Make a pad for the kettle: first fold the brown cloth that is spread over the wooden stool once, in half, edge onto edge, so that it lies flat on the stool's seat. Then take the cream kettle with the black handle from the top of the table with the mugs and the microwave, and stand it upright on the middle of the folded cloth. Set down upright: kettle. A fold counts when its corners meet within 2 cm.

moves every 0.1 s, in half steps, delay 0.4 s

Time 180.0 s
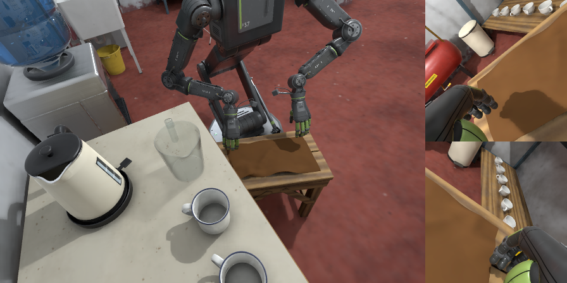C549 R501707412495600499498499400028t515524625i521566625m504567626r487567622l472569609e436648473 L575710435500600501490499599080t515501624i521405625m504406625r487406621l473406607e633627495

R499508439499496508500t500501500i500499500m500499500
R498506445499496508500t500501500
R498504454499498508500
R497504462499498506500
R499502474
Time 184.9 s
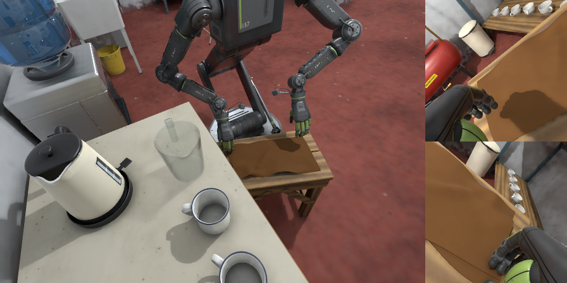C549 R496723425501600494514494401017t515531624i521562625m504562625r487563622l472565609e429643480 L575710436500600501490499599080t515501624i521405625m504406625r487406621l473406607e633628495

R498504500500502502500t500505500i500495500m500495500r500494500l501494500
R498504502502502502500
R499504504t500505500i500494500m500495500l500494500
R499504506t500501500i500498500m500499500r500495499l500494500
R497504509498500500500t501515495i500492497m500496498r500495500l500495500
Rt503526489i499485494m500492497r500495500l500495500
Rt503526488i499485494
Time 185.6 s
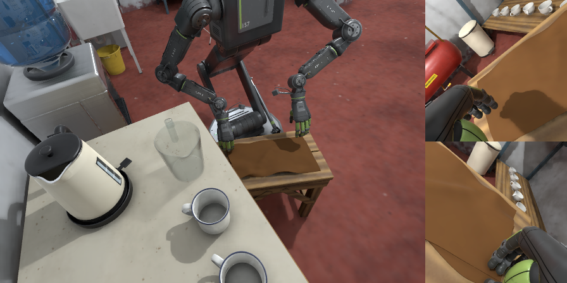C549 R496723425501600495513495401011t515534624i521559626m504559625r487559622l473561610e429643480 L575710436500600501490499599080t515501624i521405625m504406625r487406621l473406607e633628495

R501500504t502515493i499490496
Rt503511495i500490496m501498499
Rt501490504i500502501m500503502r500505500l500505500
R500502500i500502501
hold
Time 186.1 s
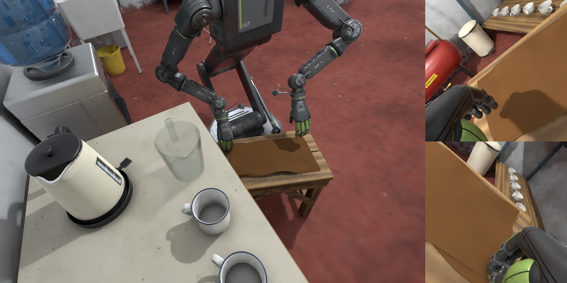C549 R495724426501600494513494401000t515547620i521554624m504553623r487552622l472554610e429643481 L575710435500600501490499599080t515501624i521405625m504406625r487406621l473406607e633628495

R500500500i500503501m500503501
Rt500495502
R500500500m500503501
Rm500503501
hold
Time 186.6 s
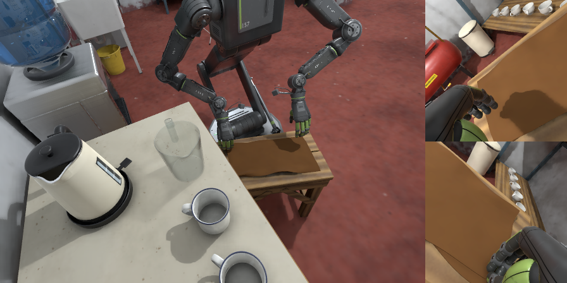C549 R495724426501600494513494401000t515542623i521554625m504553624r487556622l472558610e429643481 L575710435500600501490499599080t515501624i521405625m504406625r487406621l473406607e633628495

Ri501502501m500502501
R500498500
R500492500
R500490498
R500490498t500501500i500499500m500499500
R500492500
Ri499499499
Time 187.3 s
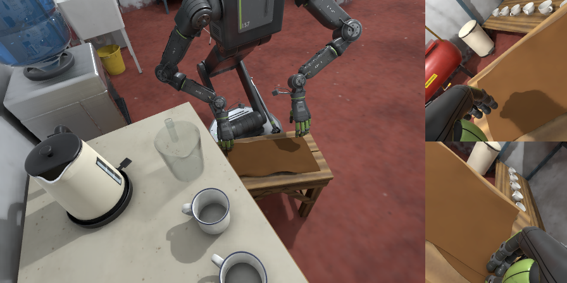C549 R495723426501600495513495401005t515537625i522557626m504557626r487557622l472558610e428642481 L575710435500600501490499599080t515501624i521405625m504406625r487406621l473406607e633628495

Ri499499499
hold
Rt500498500i500502500m500501500r500502500l500502500
R500498500498500500500t500494500i500506500m500505500r500505500l500506500
R501500504496500499500
R501500506
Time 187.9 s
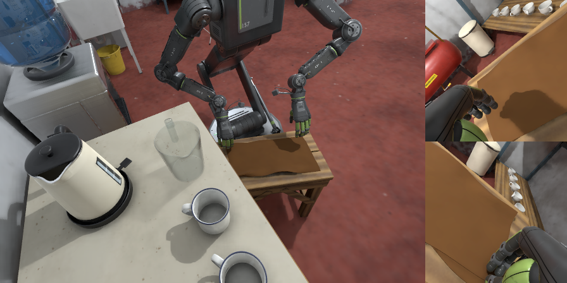C549 R495721426501600495513495401003t515538625i521556625m504556626r487557622l472558610e428642481 L575710435500600501490499599080t515501624i521405625m504406625r487406621l473406607e633628495

R499500504i500501500
R500504502
R500508502
R502508500
R500508500
R500504500
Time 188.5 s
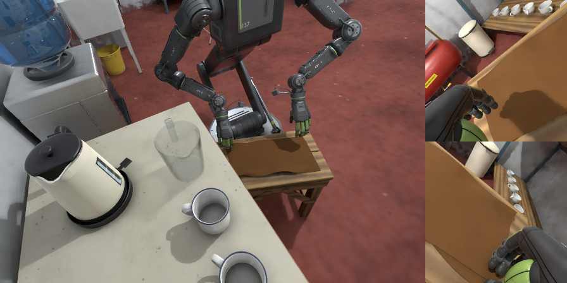C549 R495722427501600493513493401014t515532625i521561625m504561626r487561622l472564610e428642482 L575710435500600501490499599080t515501624i521405625m504406625r487406621l473406607e633628495

hold
hold
hold
Rm500500499
hold
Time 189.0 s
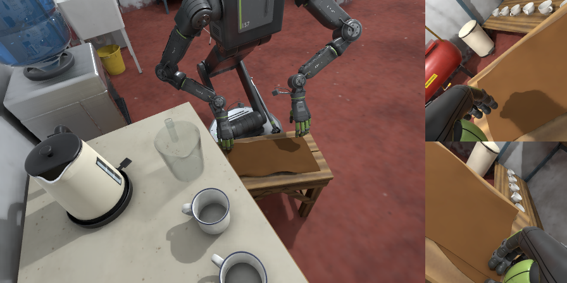C549 R495723427501600493514493401014t515533624i521561625m504561625r487561622l472564610e428642483 L575710435500600501490499599080t515501624i521405625m504406625r487406621l473406607e633628495

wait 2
R500504500t500505500i500496500m500496501r500495500l501494500
R500504502502500502500
R499504504500500502500i500495500m500495500
R499504504498500500500t501508498i500496499m500498499r500495500l500495500
R497504507t503520492i500490496m500494497r500495500l500496500
R497504505498500500500t503525489i499487495m500493497l500496500
R498502502t502516493i499491497m500495498
Rt502509497i499493498m500498500
R500500500500500500500t501490504i500502501m500503502r500504500l500504500
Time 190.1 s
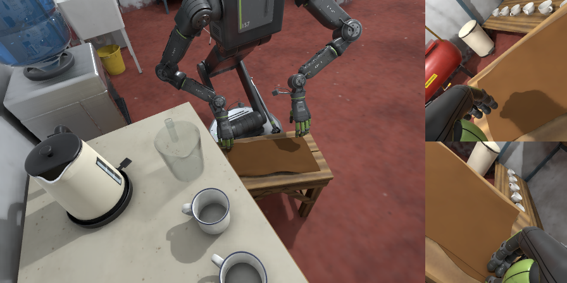C549 R495723428501600493514493401004t515538624i521557625m504557625r487556622l473558610e429642483 L575710435500600501490499599080t515501624i521405625m504406625r487406621l473406607e633628495

Ri501502501
hold
Rt501493502m500502501
R500500500t501493502m500502501
Rt501492502i500502501
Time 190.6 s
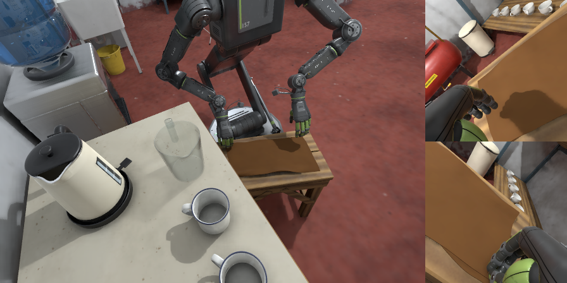C549 R495724429501600492514492401000t514546622i520555625m504553624r487553622l473554610e429642484 L575710435500600501490499599080t515501624i521405625m504406625r487406621l473406607e633628495

Rt500492502
Rt500492501
Rt500492501
Rm500500499
hold
R500498502t500494502i500500499
R500488502
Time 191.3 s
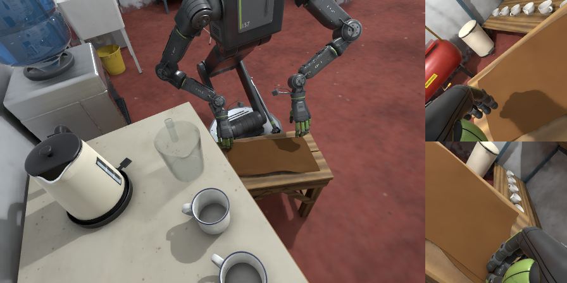C549 R495723428501600491514491401003t515539624i521557626m504556626r487556622l473558610e428642484 L575710435500600501490499599080t515501624i521405625m504406625r487406621l473406607e633628495

R500476498t500497501i500499499
R501464492500502500500t500502500
R504460487502504500500t500505499
R507462481504508501500t500505499
R508466474504510501500
R506470475504510501500
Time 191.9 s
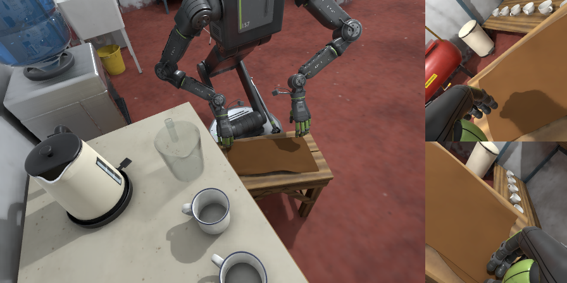C549 R495722429501600492514492401010t515532626i521556625m504556625r487556622l473558610e427641484 L575710435500600501490499599080t515501624i521405625m504406625r487406621l473406607e633628495

R504474479504508499500
R505480483504506499500
R504486487
hold
hold
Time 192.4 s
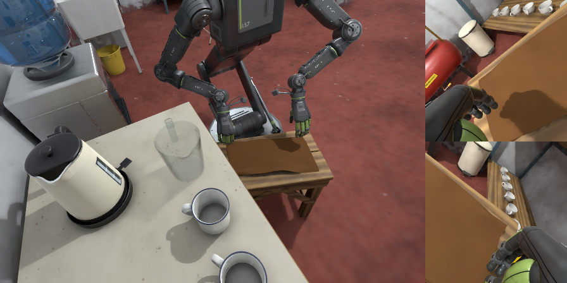C549 R496711423500600495506495400004t515537625i521556625m504556625r487556622l473558610e428642481 L575710435500600501490499599080t515501624i521405625m504406625r487406621l473406607e633628495

hold
R500498500 L500496500
R500488500e499488492 L500488500e500490500
R500474500e499474494 L502476500e500474500
R500462500e500462498 L502462500e500462500
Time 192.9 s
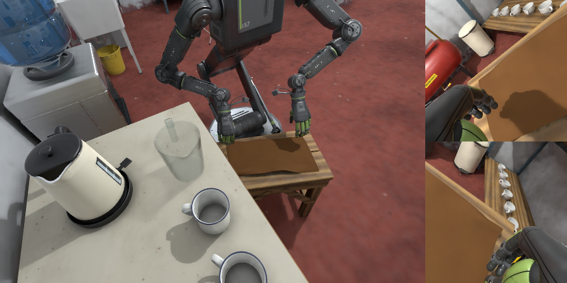C549 R497708421500600497504497400004t515537625i521556625m504556625r487556622l473558610e428643480 L575710435500600501490499599080t515501624i521405625m504406625r487406621l473406607e633628495

R500452500e500458500 L502452500e502456500
R500448500e500458498 L500450500e502456500
R500454500e500460498 L500454500e500458500
R500460500e502462500 L500460500e500460500
R502462500e502462500 L500460500e500462500
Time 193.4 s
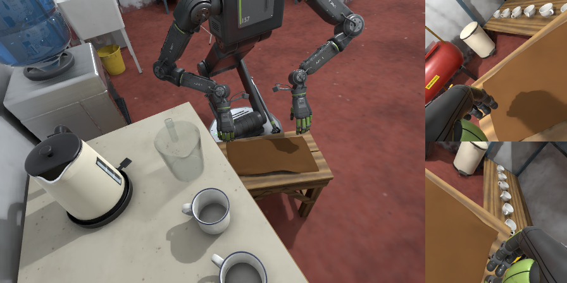C549 R497702421500600496504496400004t515537625i521556625m504556625r487556622l473558610e428637479 L575703436500600501490499599080t515501624i521405625m504406625r487406621l473406607e634622495

R502460500e502462500 L500460500e500462500
R500460500e502462500 L500462500e500462500
R500460500e500460500 L500462500e500462500
R500460500e502460500 L500460500e500460500
R500460500e502460500 L500460500e500460500
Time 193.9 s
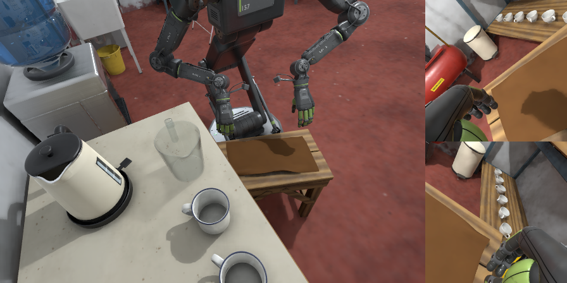C549 R497689421500600497504497400004t515537625i521556625m504556625r487556622l473558610e428626479 L575691435500600501490499599080t515501624i521405625m504406625r487406621l473406607e634611495

R500464500e502462500 L500464500e498462500
R500472502e504462499 L500472502e496466501
R500484502e504478499 L500484502e496478501
hold
R500498500
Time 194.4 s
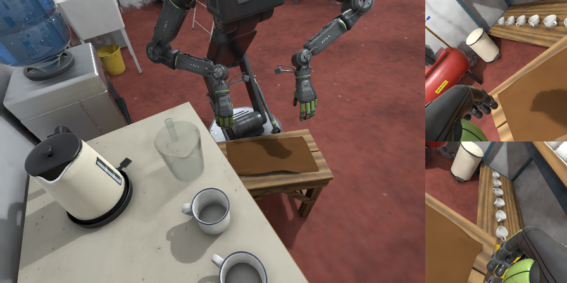C549 R497679421500600497504497400004t515537625i521556625m504556625r487556622l473558610e428615479 L575680435500600501490499599080t515501624i521405625m504406625r487406621l473406607e634600495

L500496500
hold
Rt500497500i500503501m500503501r500504500l500504499
R506476499496502501500t500485500i500515501m500514501r500515500l498514500 L506498501
R514448498490504500500t500474500i500522501m500523501r501521500l499523500 L514498499498500500500
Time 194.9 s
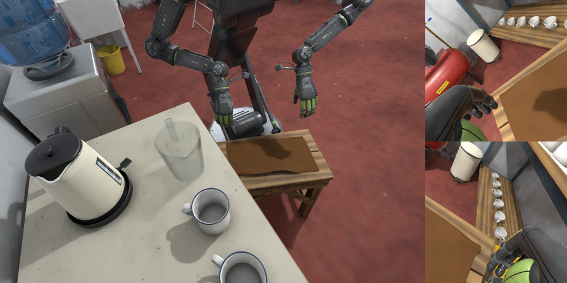C549 R497676421500600497504497400004t515537625i521556625m504556625r487556622l473558610e428610479 L575678436500600501490499599080t515501624i521405625m504406625r487406621l473406607e633595495

R519416493484508501500t500466500i499529501m500528501r500534500l498529499 L524496500496500499500
R522388486478510500500i500526499l499523498e518512511 L533496502494500499500
R505380473468516492500m500516499r500515499l502513497e504500511 L535496502494500501500
R480388457458522479500i500507499r500505499l502505498e481484518 L535498502494500499500
R455400443452524470500e463468521 L535498500494500499500
R442410435449524466500r500501500e459462520 L533496500494500499500
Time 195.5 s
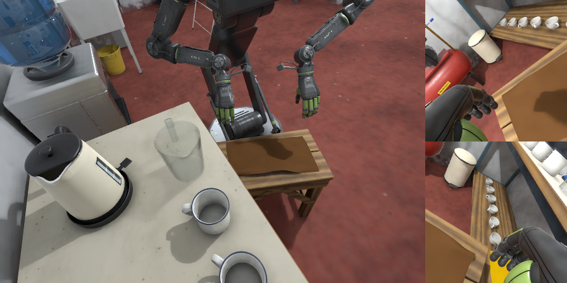C549 R500666419500599490501490401050t515514625i521578627m504578626r488579623l471581610e430611481 L578678435501600500490500599080t515501624i521405625m504406625r487406621l473406607e635594496

R437414432449524464500l500503499e467466518 L535496500494500499500
R439416432449524464500e479478518 L535498502494500499500
R439420432449524464500e495492515 L537498502
R435422432449524463500e506502511 L535496502496500501500
R426430438449526463500e514510508 L533496500494500499500
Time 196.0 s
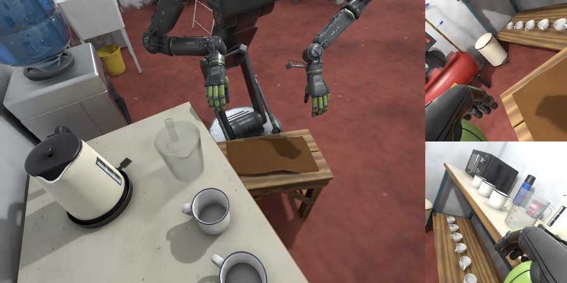C549 R493636405514586451476455414080t515499625i521594626m504594625r487595622l473593608e424606485 L588677435501600494490506599080t515501624i521405625m504406625r487406621l473406607e639591502

R417438444449528463500e519518503 L531498501494500499500
R406446450468532459500e520520496 L524498500
R392452454495538452500e516516489 L518498501498500500500
R384464464511540449500e507510484 L510498500498500500500
R380476475515538449500e501504482
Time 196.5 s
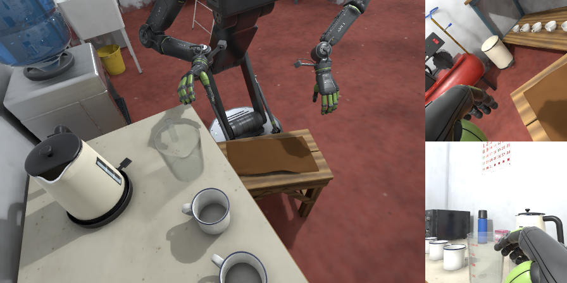C549 R476613385522546414440437451080t515499625i521594626m504594625r487595622l472595607e422604489 L598677435501599489490511599080t515501624i521405625m504406625r487406621l473406607e642588508

R378484479515536450500e496502476
R374488480515536450500e492500469
R376498478505526459500e493496483
R377504471488514468500e492492503
R383510468472500479500e492488522
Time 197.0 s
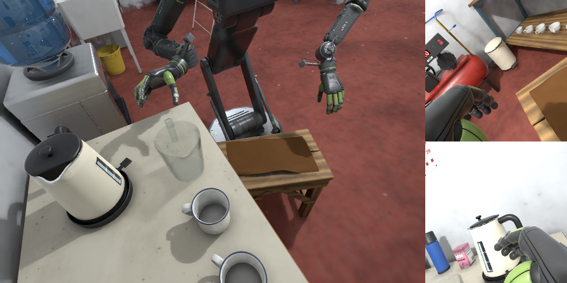C549 R445601373507533406407468482080t515499625i521594626m504594625r487595622l473595607e425606486 L602677435501599487490514599080t515501624i521405625m504406625r487406621l473406607e643587510

R393514468458486491500e509504525
R399520469451482499500e538532507
R411522469455482500500
R421524467459482499500
R436522473465486498500
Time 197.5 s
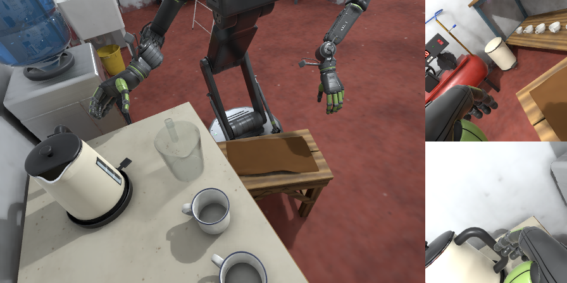C549 R411600365502527404400503499080t515499625i521594626m504594625r487595622l472595607e422604485 L602676435501599487490514599080t515501624i521405625m504406625r487406621l473406607e643587510

R451520478473488499500e555532413
R475510486484492499500e525510445
Re508502478
R500498502498502500500
hold
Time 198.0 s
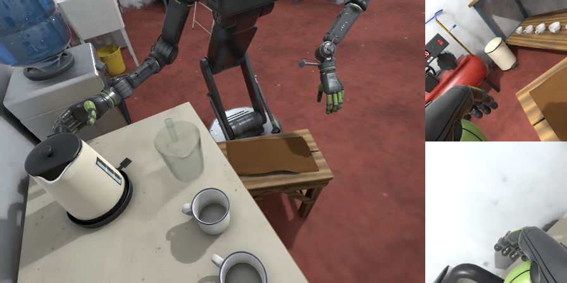C549 R386604357519487403402501481080t515499625i521594626m504594625r487595622l472595607e438617474 L602676435501599487490514599080t515501624i521405625m504406625r487406621l473406607e643587510

hold
hold
hold
R502496502
hold
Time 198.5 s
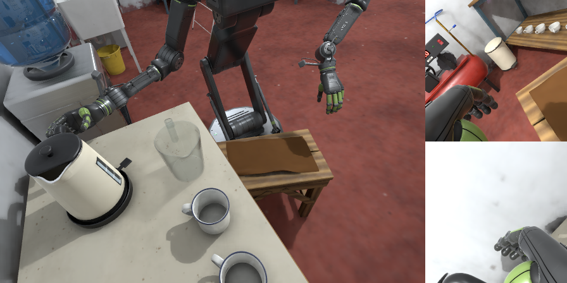C549 R383606355521479405402500478080t515499625i521594626m504594625r487595622l472595607e442618466 L602676435501599487490514599080t515501624i521405625m504406625r487406621l473406607e643587510

hold
R510494490500498500500
R520490478
R529486466500496500500
R535486459500494500500
R533488457500494500500
R527488461500496500500
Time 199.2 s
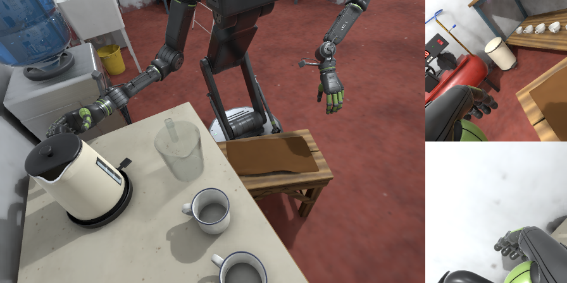C549 R385605353522479405403500477080t515499625i521594626m504594625r487595622l472595607e442618466 L602676435501599487490514599080t515501624i521405625m504406625r487406621l473406607e643587510

R521490470500496502500
R515492479
R508494490500498500500
hold
hold
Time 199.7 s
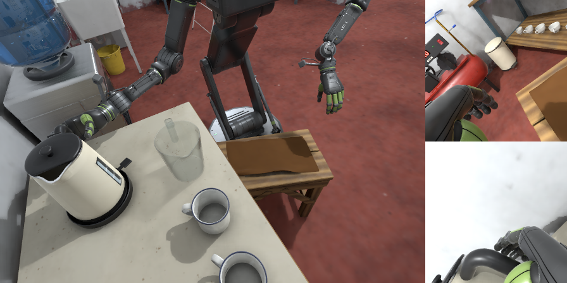C549 R393602342526479406404500473080t515499625i521594626m504594625r487595622l472595607e442617459 L602677435501599487490513599080t515501624i521405625m504406625r487406621l473406607e643587510

hold
Ri500494500m500492500r500494500l500494502
Ri500483501m500487501r500484500l497497501
Ri502490502m499492503r497487502
Ri502483499m500484497r498484499
Ri502483498m501484497r499484497l499500500
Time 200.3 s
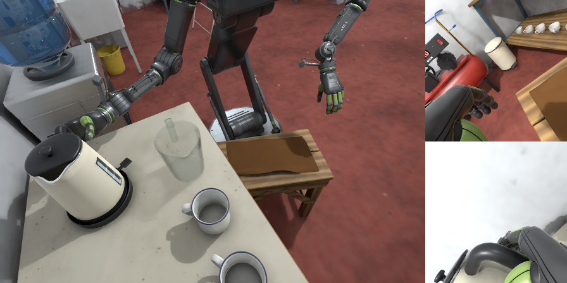C549 R394602340527479406404500472080t515499625i521594626m504594625r487595622l473595607e442617457 L602677435501599487490513599080t515501624i521405625m504406625r487406621l473406607e643587510

Ri501484498m501484496r501484497
Ri499484496m501485495r502485496
Ri498485495m500486494r502486495
Ri498485494m500486493r502486494
Ri498486493m500487492r502487493
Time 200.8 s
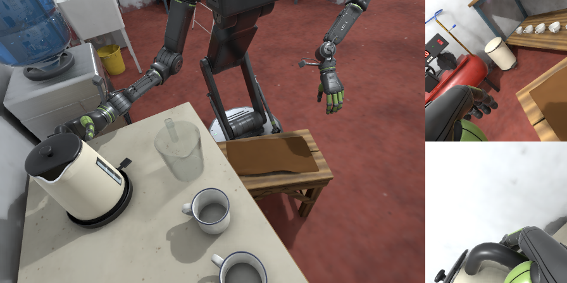C549 R394602340528480406404500472059t515499625i523572626m504574624r485573621l470592608e442617457 L602677435501599487490513599080t515501624i521405625m504406625r487406621l473406607e643587510

Ri498486492m501488491r502488492
Ri498487492m501489491r501488491
Ri498488491m501490490r501489491
R506496501i497489490m501490489r501490490
R509494496i498490491m500491489r502491489
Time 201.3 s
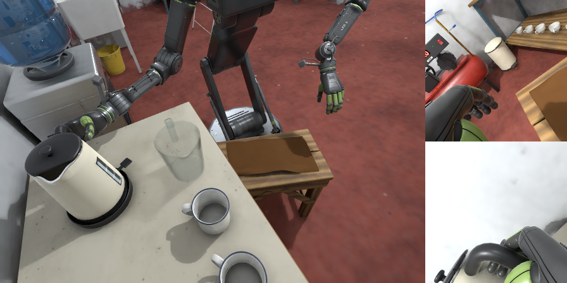C549 R394602340527479406404500472036t515499625i521549619m504551615r488550613l469592608e442617457 L602677435501599487490513599080t515501624i521405625m504406625r487406621l473406607e643587510

R513494494m500492489r501492489
R515494493m500493489r501493489
R515494493m500495489r501494488
R515492493m500497492r501496490
R513492494i499498497m500500494r500498492
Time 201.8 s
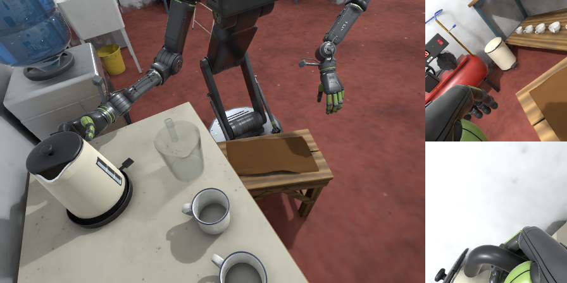C549 R395602339528479406404500472019t515499625i518532606m506534599r491532598l469592608e442617457 L602677435501599487490513599080t515501624i521405625m504406625r487406621l473406607e643587510

Ri499496495m500501495r500500494
R504490497i499496495m500501495r500501495
R502482498498502498500i499497496m500502496r500501495
R502472500i499497495m500502495r500502496
R502462500496504499500i499497496m500502496r500502496
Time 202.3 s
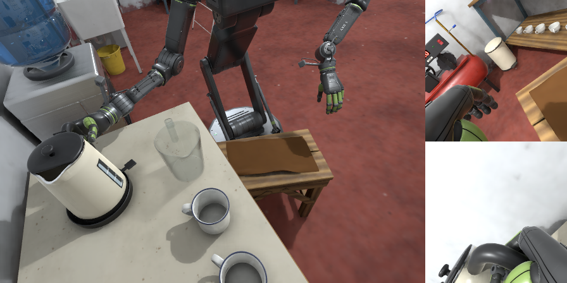C549 R398601337527480406404500472013t515499625i517528602m506527584r492524581l469592608e444617455 L602676435501599487490514599080t515501624i521405625m504406625r487406621l473406607e643587510

R502456500494504499500i499497496m500502496r500502496
R500446500494504499500m500502496r500502496
R498444502494504501500m500503496r499502496
R501440504492502499500r499502496
R503450504491502497500m499503497r499502496
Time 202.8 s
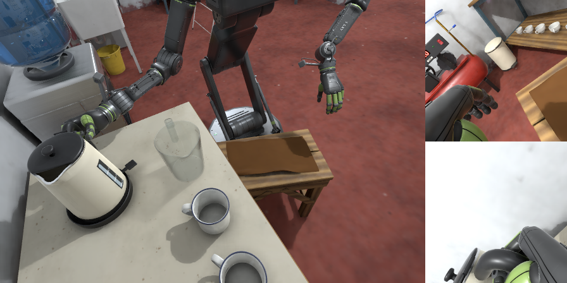C549 R398597337526479406404500474012t515499625i516522594m506530576r492526573l469592608e443617456 L602677435501599487490513599080t515501624i521405625m504406625r487406621l473406607e643587510

R503460504r500503496
R500474502
R500482502491500497500r501503497
hold
hold
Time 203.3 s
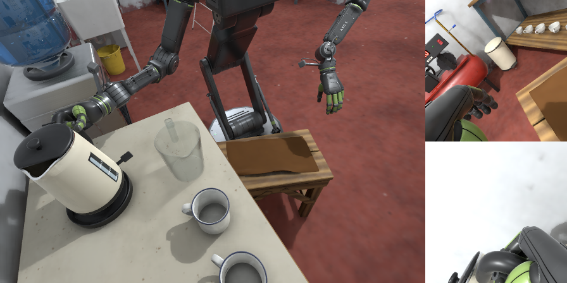C549 R397587336523477405403500477012t515499625i515521593m505532574r491529567l469592608e439615456 L601676435501599487490513599080t515501624i521405625m504406625r487406621l473406607e643587510

hold
hold
R503488506
R503486508
R503484508
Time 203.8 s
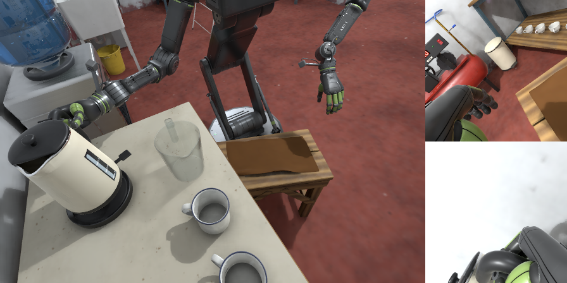C549 R397585336522475406403500477012t515499625i515521593m505532574r492530566l469592608e439615455 L602677435501599487490513599080t515501624i521405625m504406625r487406621l473406607e643587510

hold
hold
hold
R503462504e491494496
R503434504e471484499
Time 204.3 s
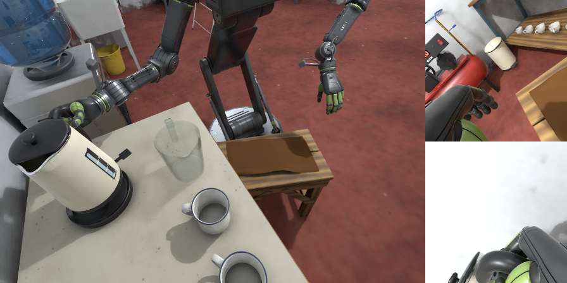C549 R397585337522475406403500477012t515499625i515521593m505532574r492530566l469592608e439615456 L602677435501599487490513599080t515501624i521405625m504406625r487406621l473406607e643587510

R505402507e455472500
R515392514e448464505
R534390529491492497500e447462520
R552404539491486497500e457468530
R571422546492482499500e477486533
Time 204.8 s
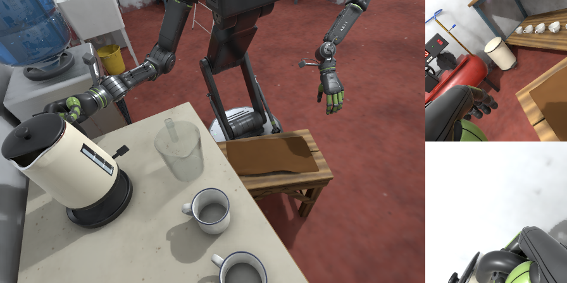C549 R397579336522475406403500477012t515499625i515521593m505532574r492530566l469592608e434612456 L601677435501599487490513599080t515501624i521405625m504406625r487406621l473406607e643587510

R586438550492478499500e490496532
R596460546494476499500e496500533
R598476539494474499500e497502531 L500498502
R600484537493472497500e501504526
R600486537493472497500e504506522
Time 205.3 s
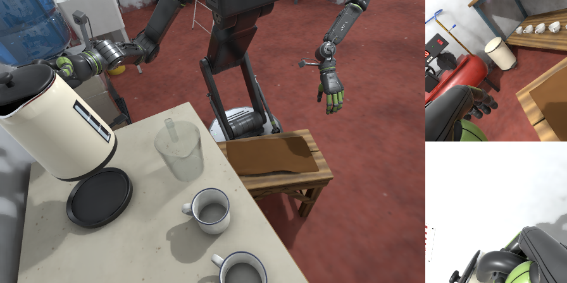C549 R408556344530474408405500469013t515499625i515521593m505532574r492531567l469592608e421603463 L602676435501599487490513599080t515501624i521405625m504406625r487406621l473406607e643587510

R602486539494472499500e505506517
R604488536496472499500e504506511
R604488536495472497500e503506506
R604488536495472497500e504506499
R602490537495472497500e506508497
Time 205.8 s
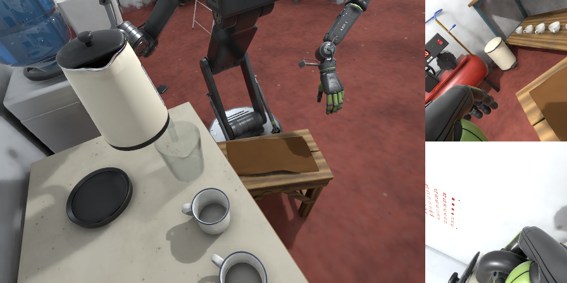C549 R435551355551473418415500447012t515499625i515521593m505532574r492530567l469592608e418601472 L601677435501599487490513599080t515501624i521405625m504406625r487406621l473406607e643587510

R600494537495472497500e505510495
R596504538495472497500e508514499
R593518540495470497500e515518505
R585538542497474496500e530530521
R577554543497482496500e545542535
